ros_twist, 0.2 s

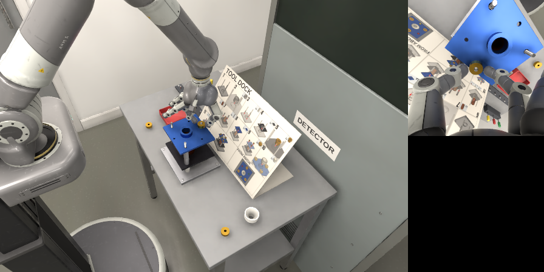R 560 24 1010, 0 0 -100, -66 75 0, 29, tips 0 -27 175, 30 126 156, 0 25 177, -30 126 155. Base. Camera 211 -651 1792, 31 58 -75, 88 -48 -1

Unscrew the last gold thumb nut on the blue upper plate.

twist: {linear: {x: -0.003, y: -0.001, z: 0.007}, angular: {x: 0.01, y: 0.00, z: -2.13}}
gripper: {position: 0.033}
thumb: {thumb_x: 0.000, thumb_y: -0.006, thumb_z: 0.002}
index: {index_x: 0.000, index_y: -0.010, index_z: 0.001}
middle: {middle_x: 0.000, middle_y: 0.005, middle_z: 0.001}
ring: {ring_x: 0.000, ring_y: -0.005, ring_z: 0.005}
cmd_vel: {linear: {x: 0.000, y: 0.000}, angular: {z: 0.00}}
